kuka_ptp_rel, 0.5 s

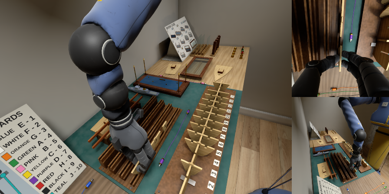R joints 83 3 -117 78 -62 4 -2, 726 133 74, -10 2 -100, -97 20 10, 1, tips 0 -13 177, 15 10 179, -15 11 179. Torso joints 876. Base. Camera 571 337 509, 34 -73 -59, -93 -34 -12

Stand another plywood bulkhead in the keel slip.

PTP_REL {A1 1.73, A2 4.28, A3 7.19, A4 6.62, A5 -5.23, A6 -1.97, A7 22.44}
GRIP(0.0)
SET_thumb({thumb_x 0.0, thumb_y 17.6, thumb_z -10.7})
SET_index({index_x 0.0, index_y -13.5, index_z -7.6})
SET_middle({middle_x 0.0, middle_y -14.3, middle_z -7.2})
SET_torso({t1 0.8})
